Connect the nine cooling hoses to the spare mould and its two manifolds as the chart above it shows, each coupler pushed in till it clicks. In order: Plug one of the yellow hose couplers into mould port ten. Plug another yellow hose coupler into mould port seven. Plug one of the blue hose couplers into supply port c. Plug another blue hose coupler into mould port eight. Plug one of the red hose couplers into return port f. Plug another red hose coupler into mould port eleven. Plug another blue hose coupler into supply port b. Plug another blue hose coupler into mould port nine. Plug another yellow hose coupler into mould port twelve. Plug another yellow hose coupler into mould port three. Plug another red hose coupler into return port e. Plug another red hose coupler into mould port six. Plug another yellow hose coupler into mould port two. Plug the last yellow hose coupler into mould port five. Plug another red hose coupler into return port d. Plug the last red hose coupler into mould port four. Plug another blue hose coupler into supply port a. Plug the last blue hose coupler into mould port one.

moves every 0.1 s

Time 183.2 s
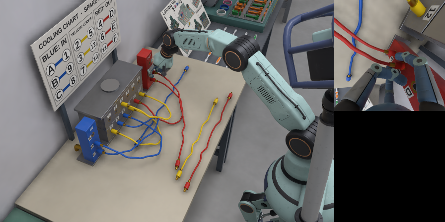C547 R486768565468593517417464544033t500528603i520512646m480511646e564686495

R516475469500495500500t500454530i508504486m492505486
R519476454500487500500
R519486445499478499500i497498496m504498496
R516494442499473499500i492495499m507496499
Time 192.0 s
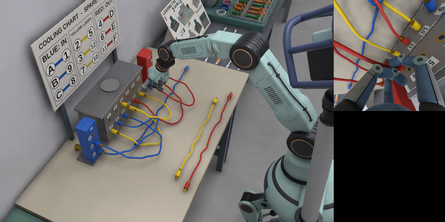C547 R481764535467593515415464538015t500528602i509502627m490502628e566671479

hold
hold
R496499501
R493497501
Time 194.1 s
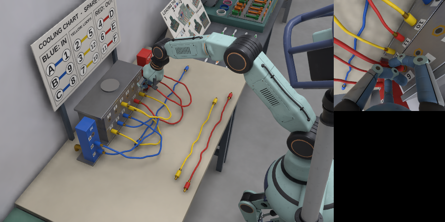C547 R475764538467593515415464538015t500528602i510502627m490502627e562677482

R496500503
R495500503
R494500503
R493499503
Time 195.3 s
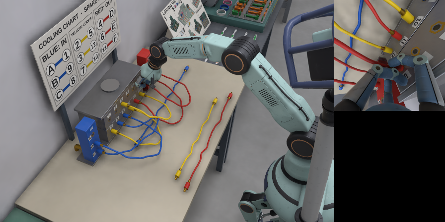C547 R472764539467593515415464538015t500528602i510501627m491501627e561679483

hold
R505499498
R509499496
R508500496
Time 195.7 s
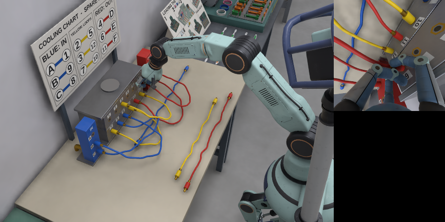C547 R474764539467593515415464538017t500528602i510505629m491505629e562677482

hold
hold
R504499499
Rt500500499i499501502m501501502
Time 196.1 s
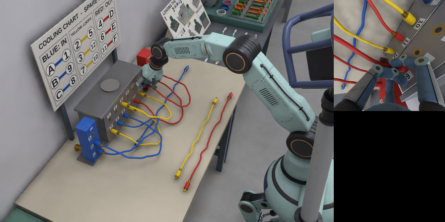C547 R474764539467593515415464538018t500528602i510506629m490507629e562677482

Ri515509508m484509508
Ri517509509m482509509
Ri519509508m481508508
Ri503500505m498500505
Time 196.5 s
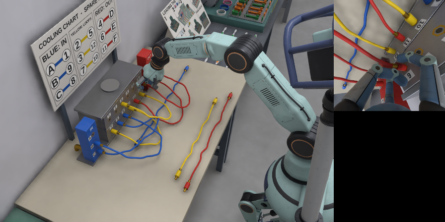C547 R475764538467593515415464538042t500528601i525515639m474515639e563676482

Rt500500501i494496503m507496503
Ri491495503m509495503
Ri493496503m507497503
Ri497499504m502499504
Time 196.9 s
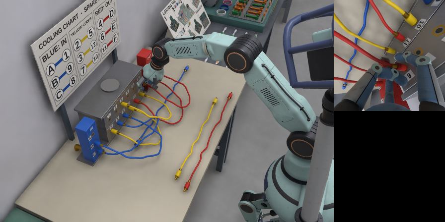C547 R475764538467593515415464538033t500528602i520511643m480511643e562676482

Ri500500503m500500503
hold
hold
R508488487t500477521i508505487m492505487
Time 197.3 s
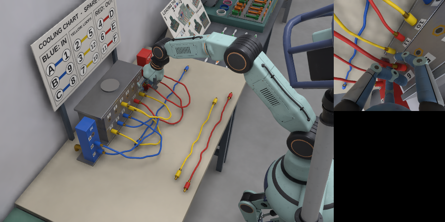C547 R475764538467593515415464538033t500528603i520512646m480512646e562676482

R517477472t500454530
R523477458500498500500i507504489m493504489
R525486450500495500500i496498496m504498496
R523494446500487499500t500491503i493496499m507496499
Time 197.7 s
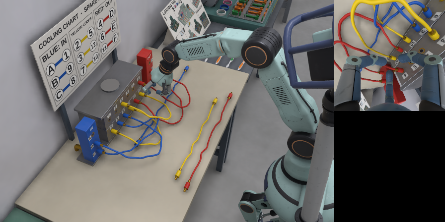C547 R485756519466593514413463533031t500484632i524514633m476514633e573662471

R522499445499478498500t500499500i497498498m503498498
R522501446499472499500t500508495i491495493m509495493
R520502449499470499500t500499500i496497500m504497500
R518503452499470499500t500497502i498499502m502499502
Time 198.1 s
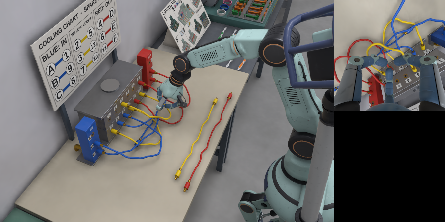C547 R494756498464593501407464501018t500487630i517510629m483510629e583654462

R516505453499470499500t500495503i499500503m500499503
R516506455499470499500t500503498i495497497m505497497
R517507455499470499500t500512492i485491489m515492489
R516509455499470499500t500503499i496498498m504498498
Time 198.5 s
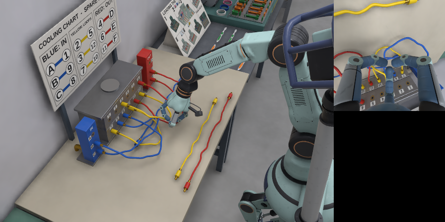C547 R502758478468594486415465460010t500487629i512507629m488507628e588651458

R514510456500471499500t500495503i504502504m496502504
R514513455500471499500
R515517454499471499500
R515522456499473499500
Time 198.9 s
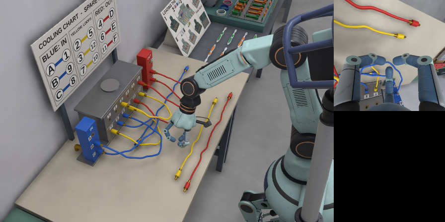C547 R510765455480594473444466425019t500482632i515509632m485509632e587650455

R513526462500477500500
R510528472500483500500
R506526484499489500500
R503517493
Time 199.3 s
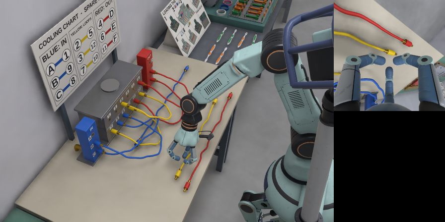C547 R514777445486594469463466414019t500482632i515509632m484509632e581653454

hold
R501500500500500500500
hold
Rt500505504
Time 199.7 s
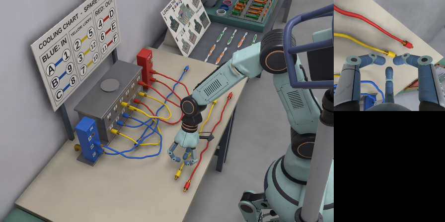C547 R514777445486594469463466414019t500482632i515509632m484509632e580654454

Rt500513504
Rt500519496
Rt500524484
Rt500523482
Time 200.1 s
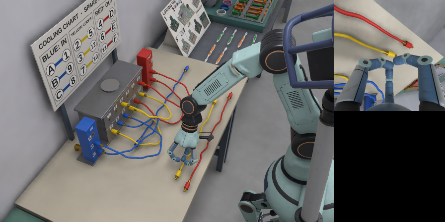C547 R514777445486594469463466414011t500506626i515509632m484509632e580654454

Rt500521480
Rt500518481
Rt500513485
Rt500507491
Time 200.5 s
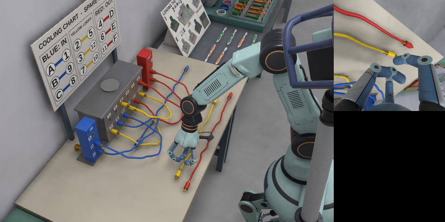C547 R514777445486594469463466414025t500527604i515509632m484509632e580654454

hold
hold
R497509500
R495519500
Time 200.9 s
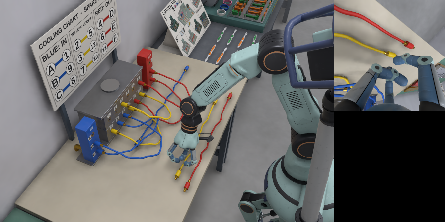C547 R513780444486594469463466414026t500529602i515509632m484509632e579654454

R495523500
R496522499501500500500
R498519499t500500499
R500516499
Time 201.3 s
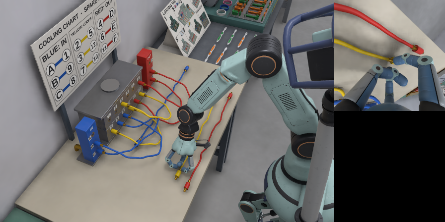C547 R512789444487594469463467413026t500529601i515509632m484509632e571659455

R500513500
R500509500
Rt500500501
hold
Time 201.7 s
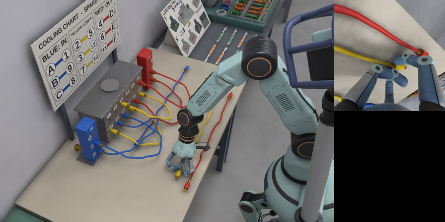C547 R512792444487594469463467413026t500529601i515509632m484509632e569661456

Rt500500501
hold
Ri491495502m509495502
Ri489494499m511494499
Rt500500499i485492488m515492488
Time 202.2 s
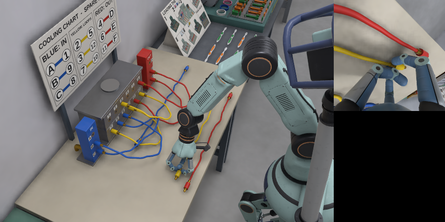C547 R512792444486594469463467413021t500528602i512507634m488507634e569661456

Ri485492487m515492487
hold
Ri486498493m514498493
hold
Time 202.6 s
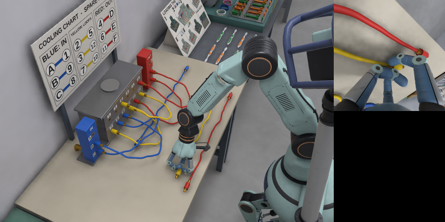C547 R512792444486594469463467413016t500529601i510500630m490500630e569661456

Rt500500501
hold
hold
R498488500499501500500
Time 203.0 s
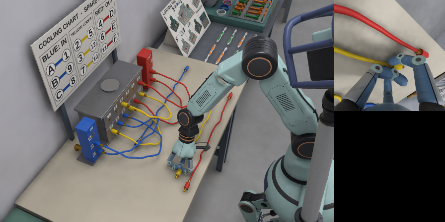C547 R512792444487594469462466414016t500529602i510500631m490500631e569661456

R495475501497502501500
R488466503497505501500
R479461506497508501500
R468459510496511502500
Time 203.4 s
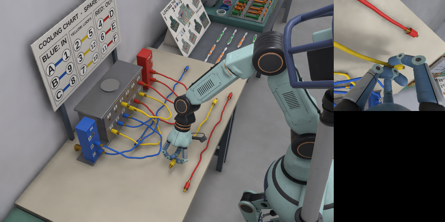C547 R506778445483593467457463418016t500529602i510500631m490500631e576656455

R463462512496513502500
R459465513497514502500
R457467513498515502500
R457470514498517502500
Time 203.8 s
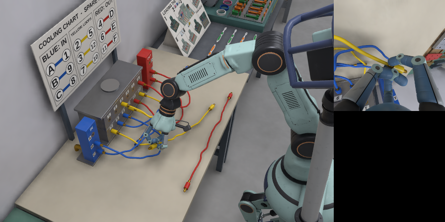C547 R489762451473591467442458430014t500529602i509500631m491500631e576657456

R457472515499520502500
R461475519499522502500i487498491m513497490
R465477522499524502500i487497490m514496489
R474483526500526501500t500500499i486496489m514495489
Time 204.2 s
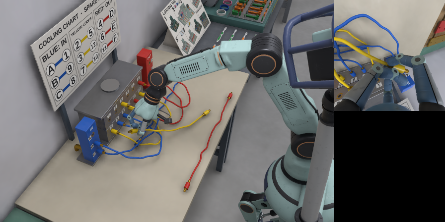C547 R469750460461590478421455457014t500529602i509499630m491499630e572659457

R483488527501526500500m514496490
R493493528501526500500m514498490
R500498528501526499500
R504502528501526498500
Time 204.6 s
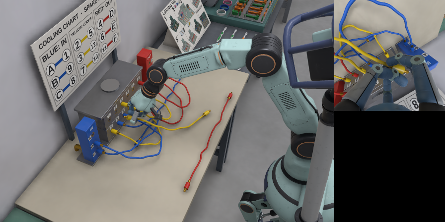C547 R467748473457590495410457490015t500529601i508497629m491498629e572659457

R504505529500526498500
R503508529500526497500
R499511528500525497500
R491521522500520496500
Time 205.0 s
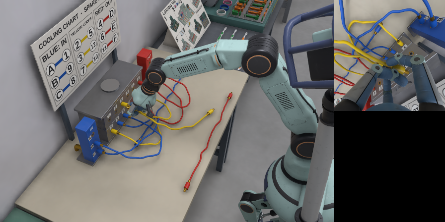C547 R467752486462592510411461525015t500528601i508497628m491498629e569661459

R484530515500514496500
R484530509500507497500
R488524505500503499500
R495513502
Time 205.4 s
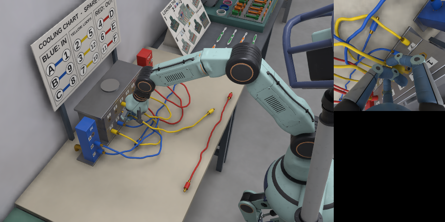C547 R461764490467594513413465534015t500529601i508497628m491498629e559670461

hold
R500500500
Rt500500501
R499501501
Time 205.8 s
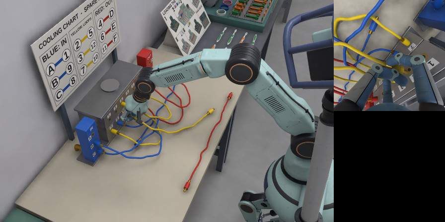C547 R460764490467593513413464533016t500529602i509497629m490498630e559671461

R494504502499504498500
R489508503498509495500
R487508503497511494500
R488504503497510495500
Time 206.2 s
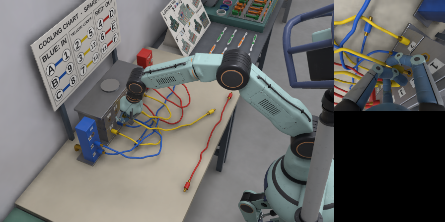C547 R456767491475596514416472545016t500529602i509496629m490498630e553677462

R494500501498506497500
hold
R500499500
hold
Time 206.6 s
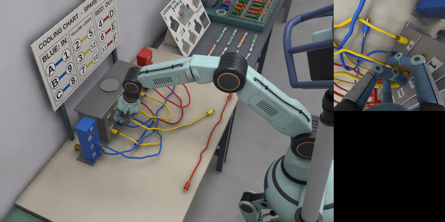C547 R455767491477596513417474548016t500529602i509496629m490498630e550681462

hold
hold
R499501500
R498502501
R497502502
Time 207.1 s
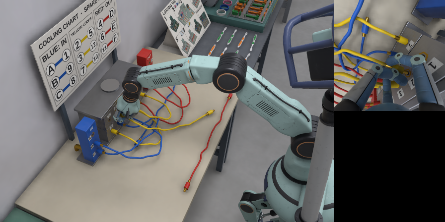C547 R455767491477596513417473548016t500529602i509496629m490498630e550681463

R497502504
R498502504
R497501503
R496500503
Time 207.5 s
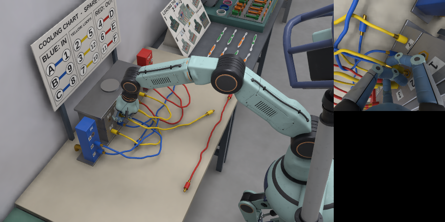C547 R454768493477596513417474548016t500529602i509496629m490497630e549683463

R497499502
R497497502500500501500
R497495501
R497493501501499501500
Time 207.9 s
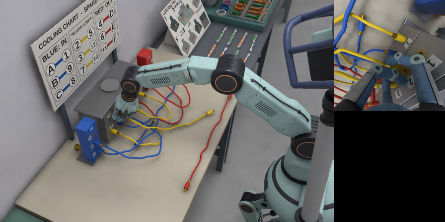C547 R453767493477596514417473549017t500529602i509495628m489496630e549683463

R497493501501499502500
R497493501501499503500
R497494501502498503500t500500499i486502492
R496496501502498504500
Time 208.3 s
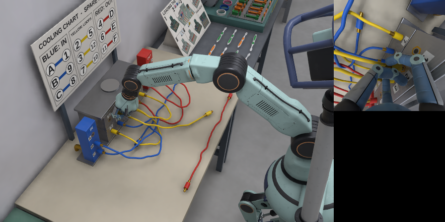C547 R452764493473595515417469546017t500529602i509495628m489496629e550681463

R495498502502498505500
R495499502
R494499503501499501500
R492500503t500500501i487500491
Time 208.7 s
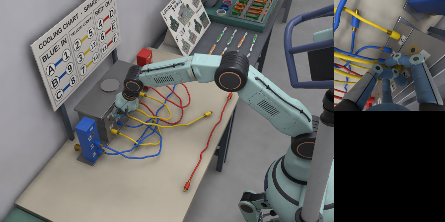C547 R451764494469594516417465544017t500529601i508494627m490495628e551680463

R491500504
R491500504i487502493
R499501500t500500501i487502492
R500500500t500500498
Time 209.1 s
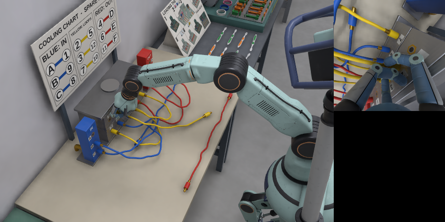C547 R450764494468593517418464544018t500528602i508492626m490493628e551680463

Rt500500499
Rt500500499
hold
hold
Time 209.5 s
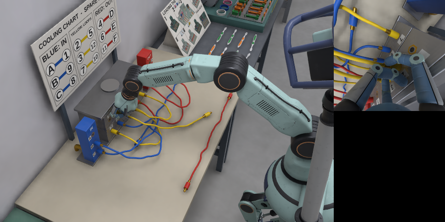C547 R450764494468593517418464544018t500528601i509493627m490494628e551680463

R504499498
R508499496t500500501
R507500496500500500500
hold
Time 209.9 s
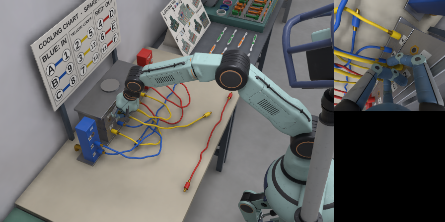C547 R452764494468593517418464544016t500528602i509498629m490499630e552678462

hold
hold
Rt500500499i512507504m489506502
Ri515513511m485513510
Ri514515510m486515509
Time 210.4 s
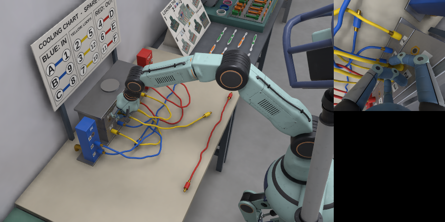C547 R452764493468593517418464544024t500528601i516503633m484504633e552678462

Ri509511507m491510507
Ri503503505m495506505
Rt500500501i500499504m499499504
Ri499497502m503494503
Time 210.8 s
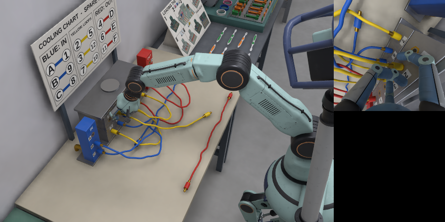C547 R453763493468593517418464544038t500528601i525512642m478514641e552678462

Rt500500501m504489502
Ri499498500m502487502
Ri499499500m499490502
Rm495498501
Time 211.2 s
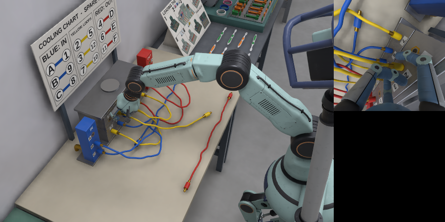C547 R452764493468593517418464544032t500528602i523510643m481502644e552678462

Rm492508499
R503498501t500490512i491499490m504504487
R516487501t500463528i493499490m503506486
R531476501t500458527m503505487
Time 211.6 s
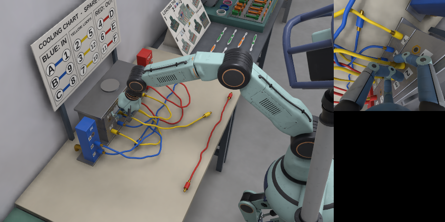C547 R454763493468593517418464544025t500523609i518509638m482505637e555675462

R547476504500503500500t500467517m501505497
R556484508500507500500t500483506m501503502
R553494510499515500500m500500504
R546500510499525499500
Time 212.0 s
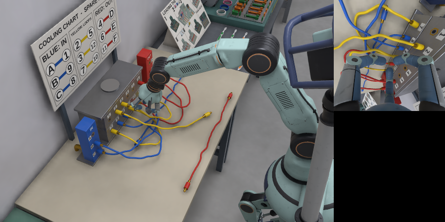C547 R477754497469593520424463553019t500483632i516509633m484510631e572660460

R541503509499530499500
R538503509499530500500
R536503509499530500500
R535503509499530500500
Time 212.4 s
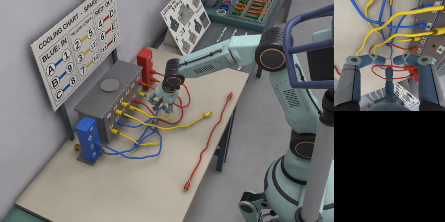C547 R495755501480593530455464582020t500482633i516509633m484509632e579655458

R533504509499530500500
R532505509500530500500
R531506509500529500500
R532508509500530500500
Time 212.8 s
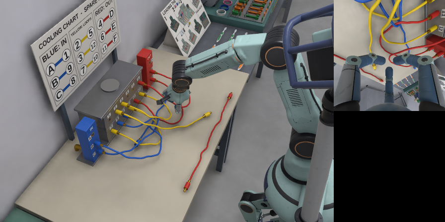C547 R509758505494594535496465593020t500482633i516509633m484509632e583653458

R532508509500530500500
R531508510500530501500
R532510511500530501500
R533513511500529501500
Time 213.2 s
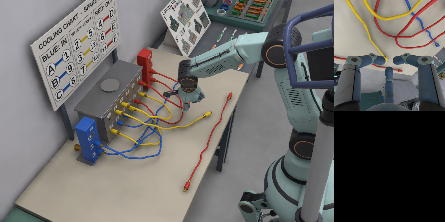C547 R524761510508594534538466586020t500482633i516509633m484509632e584653460

R534519510500529500500
R533524510500528500500
R524528508501522500500
R514528504501514500500
